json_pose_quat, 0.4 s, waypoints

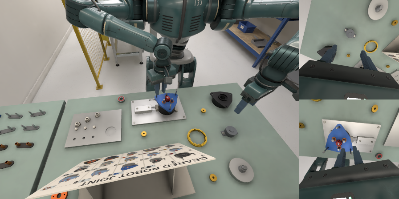R 383 -91 152, 1 0 -100, 46 -89 1, 23. L 490 234 186, -1 1 -100, 51 -86 -1, 73. Base. Camera 825 -119 605, -65 -3 -76, -4 100 -1
{"right": {"position": [0.383, -0.091, 0.152], "rotation": [0.002, 0.971, 0.238, 0.005], "gripper": 0.023}, "left": {"position": [0.490, 0.234, 0.186], "rotation": [0.004, -0.965, -0.262, 0.003], "gripper": 0.073}, "base": [0.000, 0.000, 0.000]}

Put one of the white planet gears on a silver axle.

{"right": {"position": [0.408, -0.241, 0.130], "rotation": [0.002, 0.971, 0.239, 0.005], "gripper": 0.027}, "left": {"rotation": [0.005, -0.965, -0.262, 0.003]}}
